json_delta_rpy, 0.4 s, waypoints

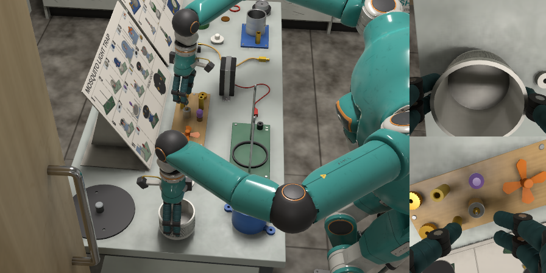R 595 -125 89, 2 5 -100, 26 97 5, 33, tips 0 -26 146, 12 24 146, -12 24 146. L 577 276 45, 0 0 -100, 0 -100 0, 80, tips 0 51 146, 12 -45 147, -12 -47 147. Base. Camera 444 1130 1140, 5 -72 -69, -100 -8 1

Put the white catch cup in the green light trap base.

{"right": {"position": {"x": 0.0, "y": -0.1, "z": 0.2}, "thumb": {"thumb_x": 0.0, "thumb_y": -0.4, "thumb_z": -0.3}, "index": {"index_x": 0.0, "index_y": 0.4, "index_z": 0.1}, "middle": {"middle_x": 0.0, "middle_y": 0.4, "middle_z": 0.1}}, "left": {"position": {"x": -9.1, "y": -11.8, "z": 80.3}, "rotation": {"roll": 0.0, "pitch": -0.1, "yaw": -6.2}, "grip": 0.52, "thumb": {"thumb_x": 0.0, "thumb_y": -10.9, "thumb_z": -0.4}, "index": {"index_x": 0.0, "index_y": 10.8, "index_z": -0.8}, "middle": {"middle_x": 0.0, "middle_y": 11.8, "middle_z": -0.8}}}
